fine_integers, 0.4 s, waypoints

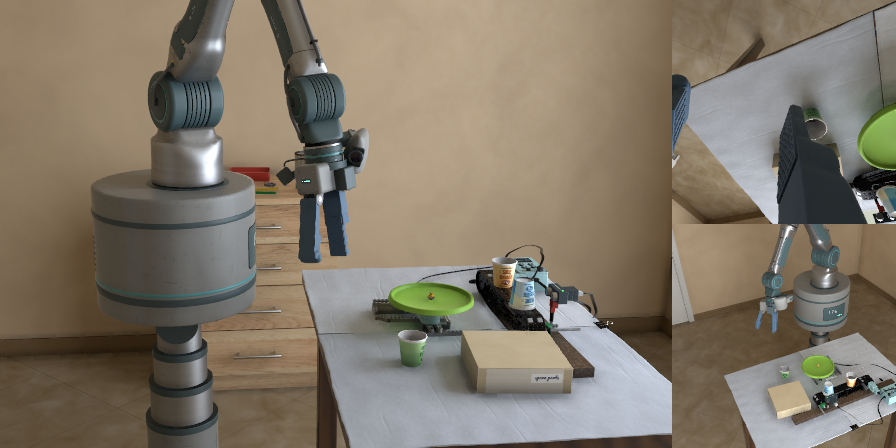R 293 -444 209, 14 -11 -98, 63 78 0, 70. Camera 123 -1725 592, 13 96 -25, 99 -13 1
29333,-44432,20861,9915,28034,-811,7000

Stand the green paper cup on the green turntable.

36948,-42818,15999,13529,25592,-1764,7000
